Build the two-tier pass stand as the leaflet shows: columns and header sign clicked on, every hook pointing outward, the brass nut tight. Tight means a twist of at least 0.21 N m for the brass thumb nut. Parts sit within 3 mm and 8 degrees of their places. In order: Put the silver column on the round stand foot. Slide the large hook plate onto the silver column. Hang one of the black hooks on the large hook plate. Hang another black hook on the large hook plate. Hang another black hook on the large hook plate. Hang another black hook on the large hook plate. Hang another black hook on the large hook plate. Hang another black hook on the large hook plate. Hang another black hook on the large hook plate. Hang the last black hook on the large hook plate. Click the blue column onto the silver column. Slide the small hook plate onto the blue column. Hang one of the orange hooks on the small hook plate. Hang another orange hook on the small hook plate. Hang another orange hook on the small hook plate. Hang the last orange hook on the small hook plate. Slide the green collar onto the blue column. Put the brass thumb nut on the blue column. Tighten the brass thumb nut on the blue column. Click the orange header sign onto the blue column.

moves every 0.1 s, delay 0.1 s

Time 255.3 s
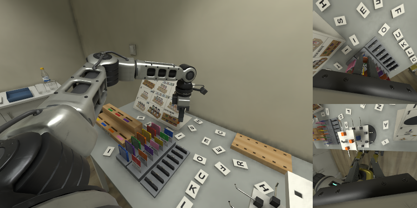C530 R578537242468592521577538449036e600506160 L525587367500600500487500401013e460523343 E548529

B501500523
R501500499 L502500500 B500500511
L502500500
L501500499500501500500
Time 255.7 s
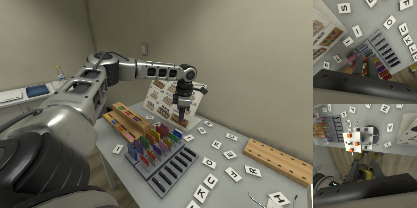C530 R578537242468592521577538449036e601506162 L526587367500600500487500401013e459522342 E548529

hold
hold
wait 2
E490501
E468503
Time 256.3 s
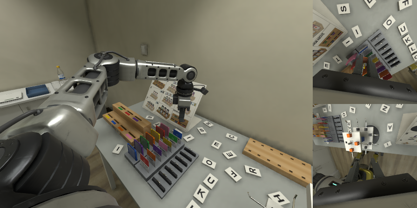C530 R578537242468592521577539449036e601507162 L526586367500600500486500401013e459522342 E548529

E437507
E405510
E377513
E358515
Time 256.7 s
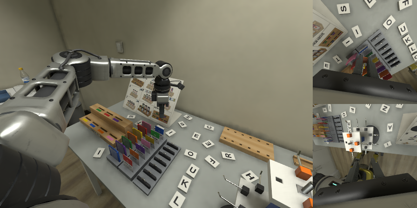C531 R573536259464592514586539467036e613506186 L495586370500600500508500400013e435522331 E536530

E350515
E353515
E366514
E389512
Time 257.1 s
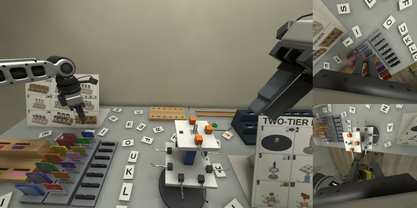C535 R540535297463592490589539524036e615504261 L412584341500600500565500424013e385520274 E500534

E421508
E455504
hold
hold
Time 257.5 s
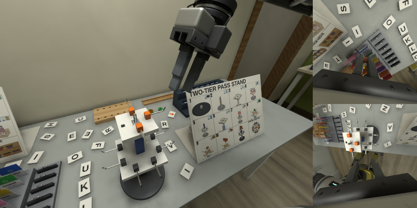C537 R509534308470592476573539557036e592504304 L374583298500600500590500455013e376519227 E477536

hold
hold
hold
hold
L508497501500501499500
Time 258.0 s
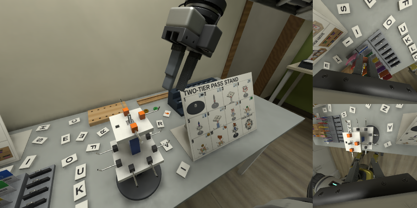C537 R507534308470592475571539559036e591504306 L372583295500600500591500458013e376519224 E475537

L518493501501503499500
L532486502502506498500
L543482502502508496500
L550480502502509495500e503490502
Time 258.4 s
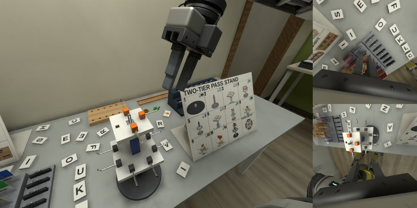C537 R507534309470592475571539559036e591504306 L383579296503600502588499452013e376518223 E475537

L553479503503510495500e504488505
L554478503503510495500
L554478503503510496500
L554478502503509496500
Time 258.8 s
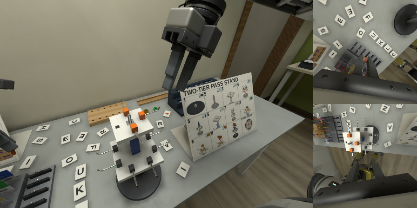C537 R507534309470592475571538559036e590504306 L405570297510599505580495440013e378514225 E475537

L554478503504509495500e509487513
L554478503504510495500
L554478503504510496500
L554478503504509496500
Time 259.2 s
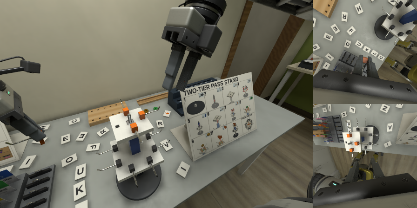C537 R507534308470592475571539559036e590504306 L429560299516598509570495429013e381509231 E475537

L553478502504509496500e516485519
L553478503505510496500e518484519
L554478503505510496500e520485521
L553479503505509496500e522487521
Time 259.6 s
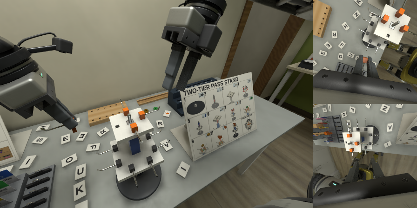C537 R507534308470592475571538559036e590503306 L452551300523596513559497419013e388503240 E475537

L550481503505509496500e523488520
L541489502504507497500
L530498501503505498500
L517505501502503498500
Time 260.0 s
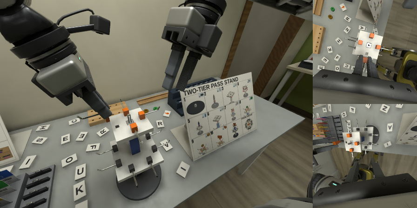C537 R507534308470592475571539559036e590503306 L472545301529595516549500413013e398497249 E475537

L506508500
L501506500
hold
hold
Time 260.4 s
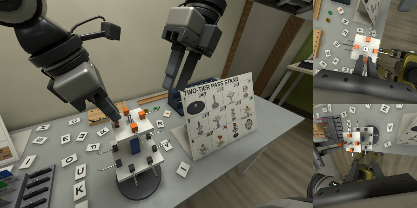C537 R507534308470592475571538559036e591503306 L475547301530594516547500412013e399498251 E475537

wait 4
L499501500
L499502500499501500500
L499504500
L500506500500500500500
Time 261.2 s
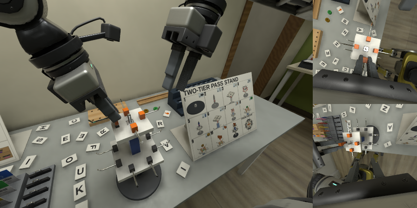C537 R507534309470592475571539559036e591504306 L475547301530594515546499411013e399499251 E475537

L500507499
L500507500
hold
hold
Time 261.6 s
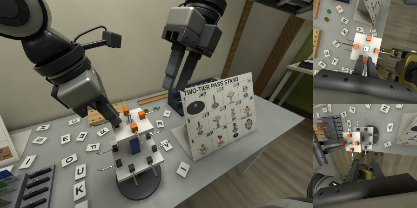C537 R507534309470592475571539559036e591504306 L475550301530594516547500412013e399500252 E475537

hold
L500505500
L500509500
L500509500
L500505500
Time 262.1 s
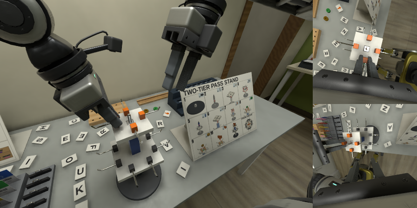C537 R507534308470592475571539559036e590504306 L475552301530594516547500412013e398501252 E475537

hold
hold
L500501500500500500514
L500501500500500500513
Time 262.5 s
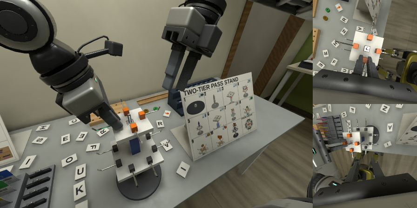C537 R507534308470592475571539559036e590503306 L475554301530594516547500412013e398501252 E475537

hold
hold
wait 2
L500494500
L498488499e501493496
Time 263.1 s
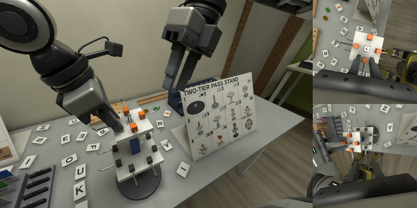C537 R507534308470592475571539559036e591504306 L475554301530594516547500412026e398502252 E475537

L492482496499500501500e498491491
L484479492499500502500e494492487
L472481486498500503500e486495480
L461486480498500505500e480498473
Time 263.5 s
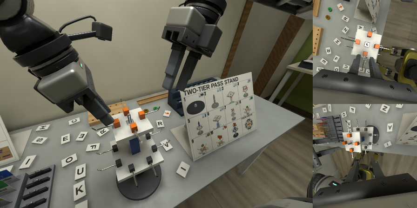C537 R507534308470592475571539559036e590504306 L470546299529595515547500412026e397499249 E475537

L455495476497500506500e477503469
L454503476497500506500e477507468
L455512477497500506500e478512470
L459516479497500506500e481513473
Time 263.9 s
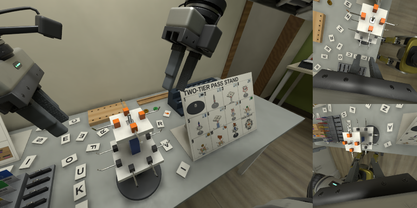C537 R507534308470592475571539559036e591504306 L451544289521597511547500412026e388500236 E475537

L469515484497500504500e487511479
L480510490498500503500
L491505495
hold
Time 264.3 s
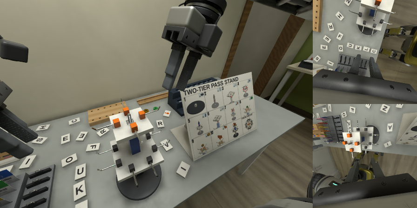C537 R507533308470592475571539559036e591503306 L439550283516598508547500412026e381504226 E475537

hold
L500500500
hold
R500499500 L500498500
R500497500e500497500 L500497500e500497500
R500497500e500496500
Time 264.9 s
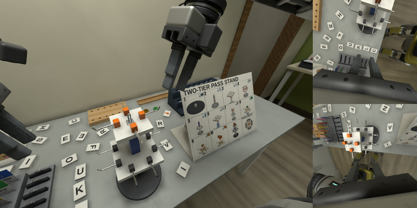C537 R507533309470592475571539559036e590503306 L439550282515598508547500412026e381504226 E475537

hold
L500500500
hold
hold
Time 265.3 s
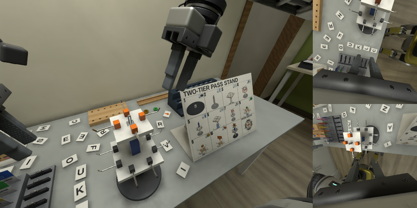C537 R507534309470592475571538559036e590503306 L439550282515598508547500412026e381504226 E475537

hold
B500500502
B500500507
B500500513
B499500520
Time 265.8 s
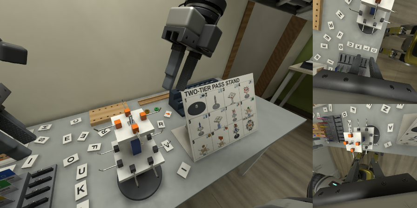C537 R507534309470592475571539559036e591503306 L439550282515599508547500412026e381504227 E475537

B499500526
B499500533
R499500500 B500500539
B499500544
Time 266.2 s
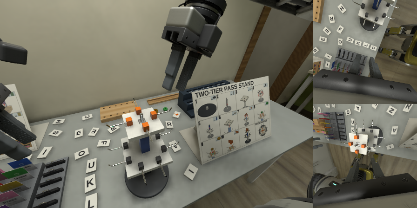C537 R507534309470592475571539559036e592503305 L439550282515598508547500412026e381504228 E475537

L499500499 B499500549
B499500555
B499500560
B498500564
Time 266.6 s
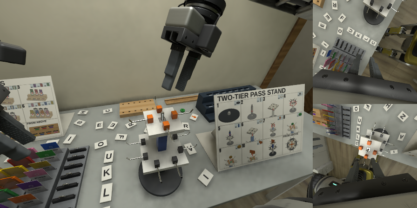C537 R507534309470592475571539559036e592503304 L439550282515598508547500412026e381505228 E475537

B498500568
B499500572
B499500576
B498500578
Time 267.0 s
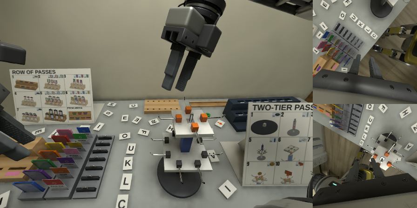C537 R507534309470592475571539559036e593503304 L439550282515598508547500412026e381505229 E475537

B498500580
B498499582
R499500500 B498499584
B498500585
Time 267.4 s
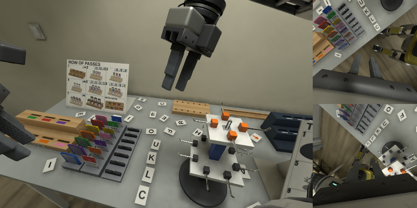C537 R507534308471592475571538559036e593503304 L439550282515598508547500412026e381505229 E475537

B499500586
R500500500 B499500585
B498500584
L500500500 B498500583
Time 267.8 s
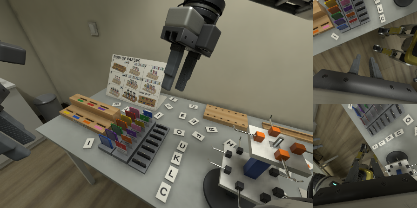C537 R506534308471592475571539559036e593503304 L439550282515598508547500412026e381505229 E475537

B498500582
B498500580
B498500578
B499500575
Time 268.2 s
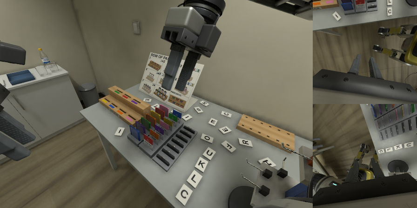C537 R507534308471592475571538559036e593503304 L438550282515598508547500412026e381505229 E475537

B499500571
B499500567
B498500563
B498500558
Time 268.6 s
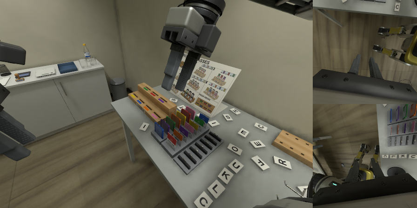C537 R507534308471592475571538559036e592503304 L438550282515598508547500412026e381505229 E475537

B499500553
B499499548
B499499543
R501500500 L501500500 B499500537
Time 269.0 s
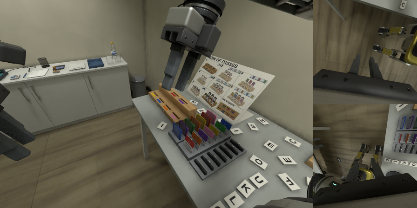C537 R507534308471592475571538559036e592503305 L439550282515598508547500412026e381505228 E475537

B500501531
B500500524
B500500518
R502500500 L501500501 B500500512
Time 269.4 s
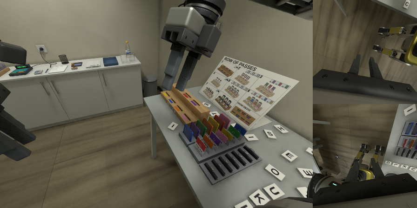C537 R507534309471592475571538559036e591503306 L439550282515598508547500412026e381505226 E475537

hold
B496500501
B488500499
B479500498
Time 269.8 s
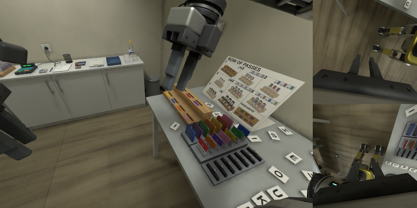C537 R507534308470592475571539559036e590503306 L439550282515598508547500412026e381504226 E475537

L501499498 B470500498
B461500497
B453500497
B447500496
